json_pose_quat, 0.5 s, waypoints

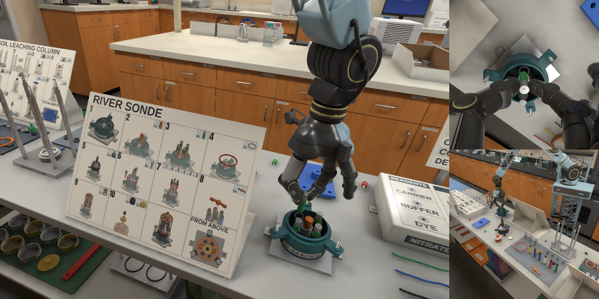R 449 -558 126, 0 0 -100, 50 -87 0, 8, tips 0 -17 175, 30 94 176, 0 15 178, -30 96 176. Base. Camera 3 -413 480, 86 6 -51, 11 -99 6
{"arm": {"position": [0.449, -0.558, 0.126], "rotation": [0.002, 0.967, 0.256, 0.000], "gripper": 0.008, "thumb": [0.000, -0.017, 0.175], "index": [0.030, 0.094, 0.176], "middle": [0.000, 0.015, 0.178], "ring": [-0.030, 0.096, 0.176]}, "base": [0.000, 0.000, 0.000]}

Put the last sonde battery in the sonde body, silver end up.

{"arm": {"position": [0.448, -0.558, 0.121], "rotation": [0.011, 0.967, 0.256, 0.002], "gripper": 0.000, "thumb": [0.000, -0.006, 0.171], "index": [0.030, 0.095, 0.176], "middle": [0.000, -0.003, 0.170], "ring": [-0.030, 0.095, 0.176]}}
